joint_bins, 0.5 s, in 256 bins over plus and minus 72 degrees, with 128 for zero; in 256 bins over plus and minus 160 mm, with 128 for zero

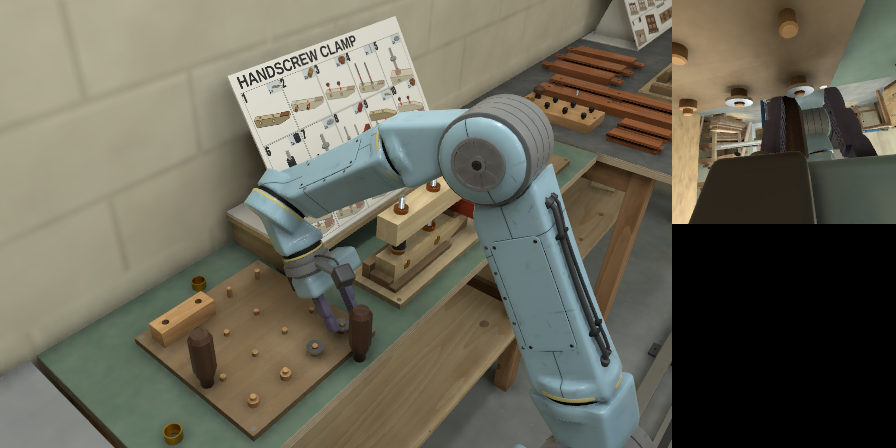R joints 4 24 12 103 -32 101 -22, 440 40 41, -51 0 -86, -1 -100 0, 37. Torso joints 299. Base. Camera 16 533 665, 53 -63 -57, -76 -65 0

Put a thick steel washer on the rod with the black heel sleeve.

128 129 128 129 129 125 129 130 128 128 128 128
